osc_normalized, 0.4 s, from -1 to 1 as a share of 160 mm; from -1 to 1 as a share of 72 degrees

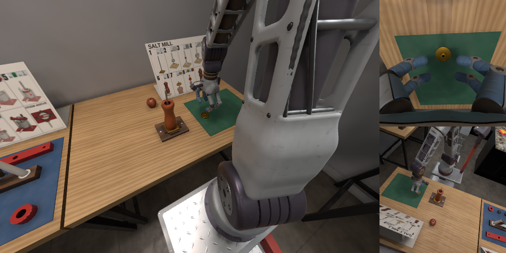R 692 -155 74, -1 0 -100, 100 0 -1, 49, tips 18 -34 133, 18 32 131, -18 31 131, -18 -31 131. Camera 299 153 483, 57 -31 -76, -48 -88 0

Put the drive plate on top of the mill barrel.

[-0.002, -0.008, -0.125, 0.000, 0.000, 0.000, 0.26, 0.000, -0.001, 0.006, 0.000, -0.011, -0.002, 0.000, -0.014, -0.002, 0.000, 0.013, -0.001]
